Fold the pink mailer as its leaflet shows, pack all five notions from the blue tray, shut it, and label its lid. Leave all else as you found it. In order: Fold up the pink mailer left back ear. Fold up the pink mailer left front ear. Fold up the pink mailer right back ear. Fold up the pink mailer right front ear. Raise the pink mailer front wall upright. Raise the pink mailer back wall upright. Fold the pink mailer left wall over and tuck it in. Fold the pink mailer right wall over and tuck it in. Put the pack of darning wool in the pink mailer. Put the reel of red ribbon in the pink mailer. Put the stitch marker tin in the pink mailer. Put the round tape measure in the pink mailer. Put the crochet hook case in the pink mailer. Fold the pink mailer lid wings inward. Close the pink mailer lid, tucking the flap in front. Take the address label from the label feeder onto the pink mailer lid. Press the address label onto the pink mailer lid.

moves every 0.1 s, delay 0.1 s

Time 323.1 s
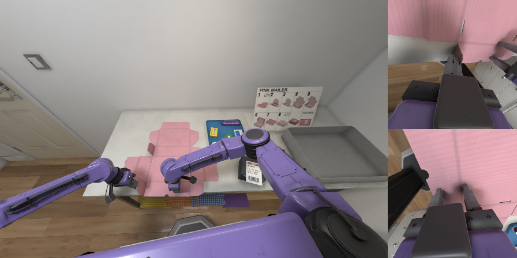C551 R476681303500600500500500600050e554598316 L428671300531595498595469500002e364583239 E491550

L530505503501500513500
L529513502500500510500
L526520501500500508500e515515534
Re501510496 L521526501500500506500e515518528
L515525501500500504500
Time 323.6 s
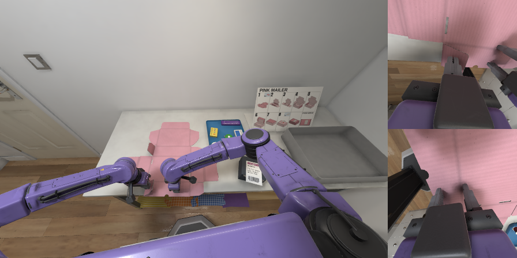C551 R476681303500600500501500600050e553598316 L440674300514599499599486500002e369586254 E491550

L504502500500500504500
R499511503 L493472500500500506500
R499501513 L480450503500500509500
R500491528500501500540 L472447510499500510500
R500489550500501500540e507492503 L469460528499500508500e496481498
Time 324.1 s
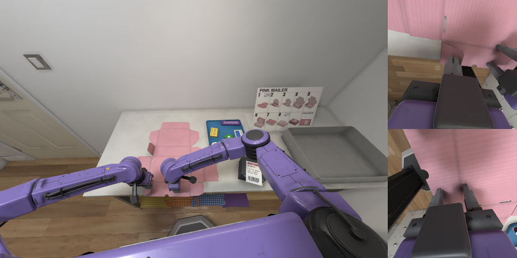C551 R476681304500600500501500600049e554599316 L440668300505600500600495500002e371586258 E491550

R500490565500500500540e505494502 L471476546e502490508
R501494573500500500512e500498501 L474491559499500501500e508498515
R500497577e493498500 L477500564500500497500
R499498578e487500499 L481508567500500493500
R499500578e481503497 L485514568500500489500
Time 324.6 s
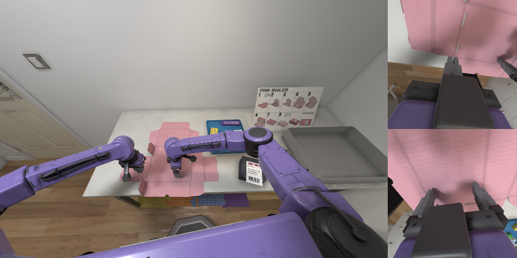C551 R477677330500600499501501600094e555597316 L429660318502600499600498500002e371581260 E491550

R500504572 L488519568500500486500
R502507562 L490521567501500485500
R502507541 L490521566501500485500e527521529
R501504522501500501500 L491520562502500486500e531523530
L493515544501500489500
